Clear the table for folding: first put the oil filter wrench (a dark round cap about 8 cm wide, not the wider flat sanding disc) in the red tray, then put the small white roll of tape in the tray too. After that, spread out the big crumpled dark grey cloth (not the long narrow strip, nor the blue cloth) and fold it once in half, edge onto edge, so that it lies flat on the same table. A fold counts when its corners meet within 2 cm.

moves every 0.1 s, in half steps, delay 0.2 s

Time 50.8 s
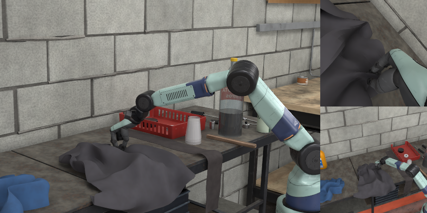C512 R464644716500600500410500543000t515535624i525548625m506551625r491540561l479540555e574562672

Rr500501497l500501498
R502486507t506542478r500501498l500501498
R504464514l500501498
R505442523r500501499
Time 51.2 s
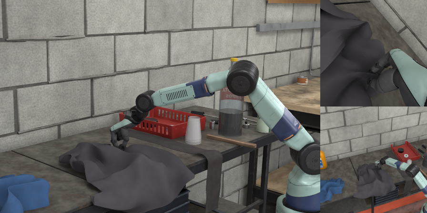C512 R464644716500600500410500543000t515534624i524548625m506551626r490541558l479541553e575562672

R507428528l500501499
R508424532r500501499
R508422532r499501499
R506422532r499502499
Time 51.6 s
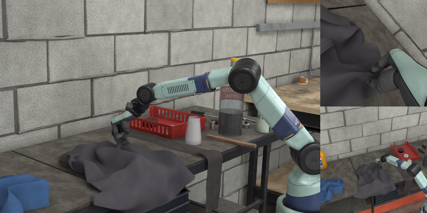C512 R465635719500600500410500543000t515535624i525548625m506551625r490541557l478541551e576561674

R506424530i492480489
R506428530
R506434525
R506452519
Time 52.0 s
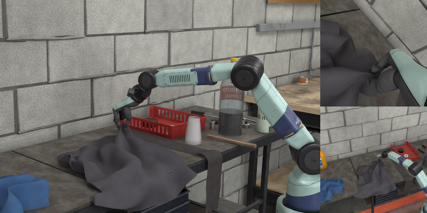C512 R466623725500600500410500543000t515535624i524549625m506551625r490543556l478542551e579558676

Ri492479489
hold
hold
hold
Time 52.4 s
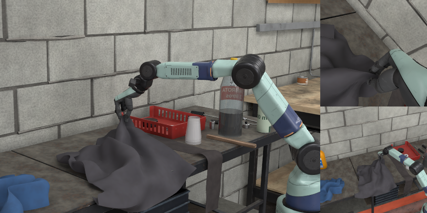C512 R467616727500600500410500543000t515535624i524549625m506551625r490543556l478542551e580557678

hold
hold
hold
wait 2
R499496504
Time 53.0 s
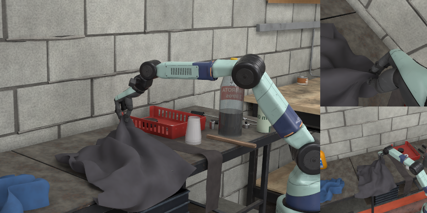C512 R467616727500600500410500543000t515535624i524549625m506551625r490543556l478542551e580557678

R497476516500502500500
R493454532500504500500
R492436546500508500500
R490426552500508500500
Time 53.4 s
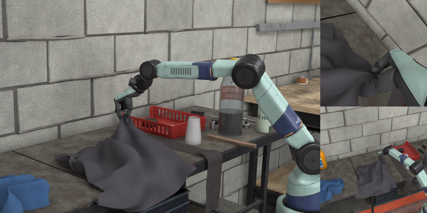C512 R467615728500600500410500543000t515535624i524549625m506551625r490543556l478542551e580558679

R490424552500508500500
R490424554500508500500
R491430550500508500500
R493438544500508500500
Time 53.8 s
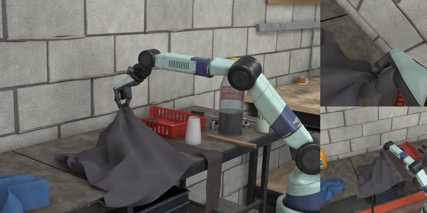C512 R465604735500600500412500547000t515535624i524549625m506551625r490543556l478542551e577560683

R494458528
hold
R499492504
hold
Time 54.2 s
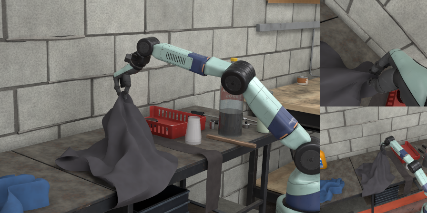C512 R464593743500600500414500551000t515535624i524549625m506551625r490543556l478542551e572566691

hold
hold
hold
hold
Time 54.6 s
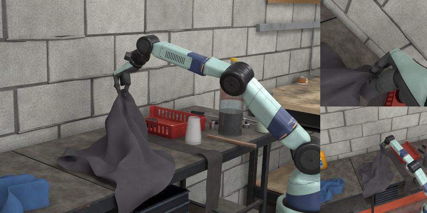C512 R464593743500600500414500551000t515535624i524549625m506551625r490543556l478542551e572566691

hold
hold
hold
hold
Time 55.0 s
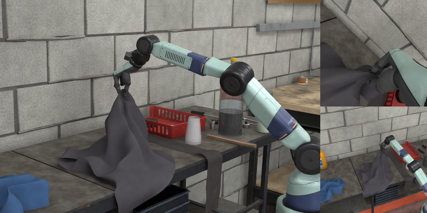C512 R464593743500600500414500551000t515535624i524549625m506551625r490543556l478542551e572566691

hold
hold
hold
hold
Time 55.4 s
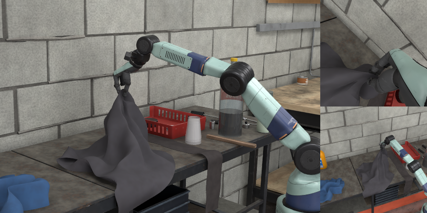C512 R464593743500600500414500551000t515535624i524549625m506551625r490543556l478542551e572566691

hold
hold
hold
hold
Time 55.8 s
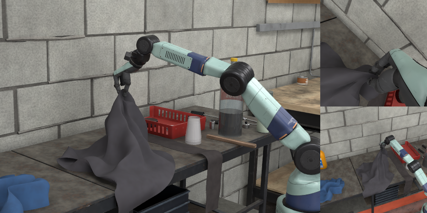C512 R464593743500600500414500551000t515535624i524549625m506551625r490543556l478542551e572566691

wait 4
R495510509501488503500
R490522516501474504500
R487532525502462507500
R484536526502458507500
R484536528504456508500
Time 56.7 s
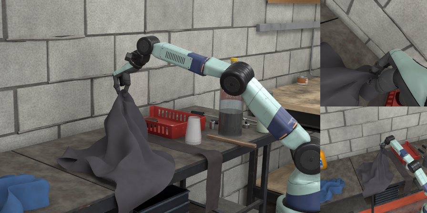C512 R463595745499600501410498544000t515535624i524549625m506551625r490543556l478542551e573566694

R484538528501456509500
R484538528501456509500
R484540528501456509500
R484540526501456509500
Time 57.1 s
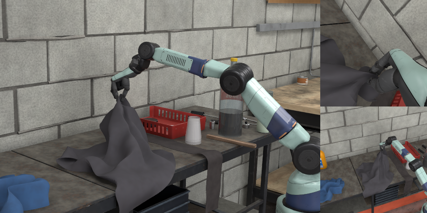C512 R461600748495600502403495524000t515535624i524549625m506551625r490543556l478542551e573568699

R488548523502458507500
R491554514501466504500
R494562504500476500500
R497570497499486497500
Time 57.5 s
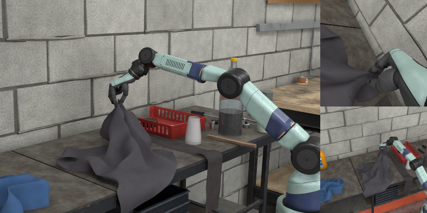C512 R458607753490600501400490500000t515535624i524549625m506550625r490543556l478542551e572574709

R498574489498490495500e493506495
R500574481
R500570475500496494500
R502564471501498492500
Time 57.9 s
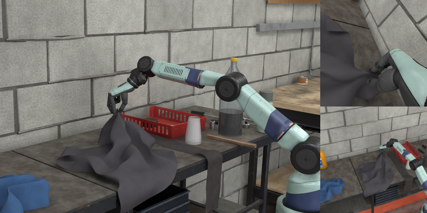C512 R457617753491600499401491489000t515535625i524549625m506550625r490543556l478542551e571577712

R501564468501500492500
R501564466501500492500
R502564465503500492500
R503560467503500492500
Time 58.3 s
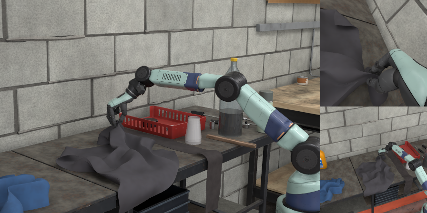C512 R457628749495600499401495487000t515535624i524549625m506550625r490543556l478542551e570577709

R502554471500500494500
R501538479499500496500
hold
R499508496501500498500
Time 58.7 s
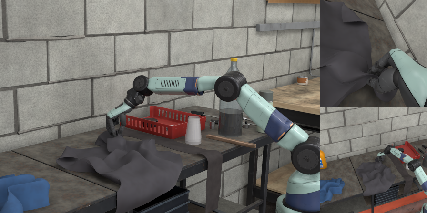C512 R458638743499600500401499487000t515535624i524549625m506550625r490543556l478542551e569576706

hold
hold
hold
hold
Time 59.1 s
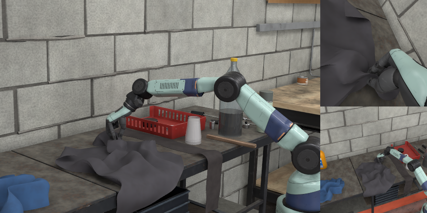C512 R458640742500600500401500487000t515535624i524549625m506550625r490543556l478542551e569576705

hold
hold
hold
hold
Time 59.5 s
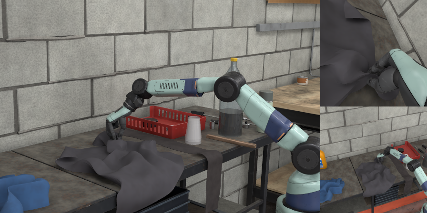C512 R458640742500600500401500487000t515535624i524549625m506550625r490543556l478542551e568576705

hold
hold
hold
hold
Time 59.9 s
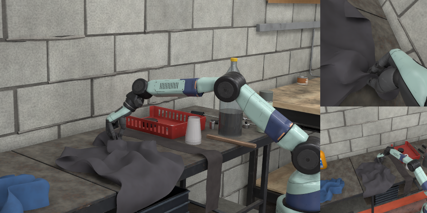C512 R458640742500600500401500487000t515535624i524549625m506550625r490543556l478542551e568576705

hold
hold
hold
hold
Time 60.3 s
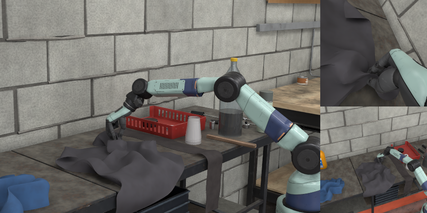C512 R458640742500600500401500487000t515535624i524549625m506550625r490543556l478542551e568576705

hold
hold
hold
hold
